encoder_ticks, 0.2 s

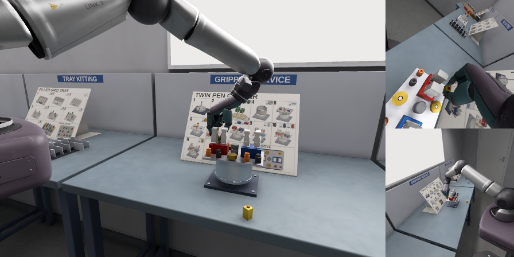R joints 10 66 -25 53 -132 -95 37, 602 -123 134, 1 0 -100, -29 96 0, 2, tips 15 36 124, 16 60 125, 7 45 63, -10 43 56, -22 41 51. Torso joints 786. Base. Camera 38 -441 311, 78 59 -23, 60 -80 1
2167,2796,1766,2646,551,971,2471,2,15,36,124,16,60,125,7,45,63,-10,43,56,-22,41,51,786,0,0,2048

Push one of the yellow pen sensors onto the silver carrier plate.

2168,2804,1767,2642,551,974,2465,0,19,65,111,21,32,111,7,45,62,-10,43,56,-21,41,52,786,0,0,2048
